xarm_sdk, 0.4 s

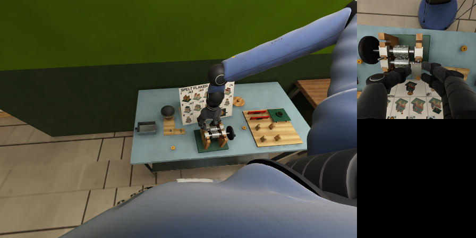R 496 -282 194, -2 -4 -100, 11 99 -5, 21, tips 0 -23 176, 15 20 178, -15 21 177. Base. Camera 125 -22 907, 53 -11 -84, -20 -98 0
arm.set_servo_cartesian([496.3, -282.2, 194.4, -177.4, -0.6, 173.5])
arm.set_gripper_position(119)
arm.move_thumb(0.0, -23.1, 176.4)
arm.move_index(15.2, 19.8, 178.2)
arm.move_middle(-15.2, 21.5, 177.5)
base.move(0.0, 0.0, 0.0)

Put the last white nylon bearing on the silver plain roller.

arm.set_servo_cartesian([496.3, -282.7, 172.2, -177.5, -0.5, 173.5])
arm.set_gripper_position(37)
arm.move_thumb(0.0, -16.9, 174.6)
arm.move_index(15.2, 14.6, 177.0)
arm.move_middle(-15.2, 18.2, 176.4)
base.move(0.1, 0.0, 0.0)
